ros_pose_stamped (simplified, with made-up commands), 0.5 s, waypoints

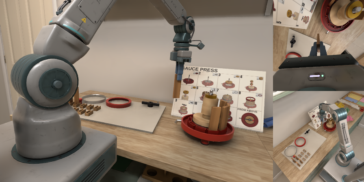R 567 -218 229, 0 0 -100, -83 -56 0, 9. Base. Camera -193 -337 344, 89 38 -24, 41 -91 4
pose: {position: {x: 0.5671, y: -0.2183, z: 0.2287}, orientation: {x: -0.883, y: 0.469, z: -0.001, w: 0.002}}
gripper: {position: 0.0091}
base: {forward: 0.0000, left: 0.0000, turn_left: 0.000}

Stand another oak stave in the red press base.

pose: {position: {x: 0.5788, y: -0.3260, z: 0.1886}, orientation: {x: -0.825, y: 0.566, z: 0.000, w: 0.002}}
gripper: {position: 0.0001}
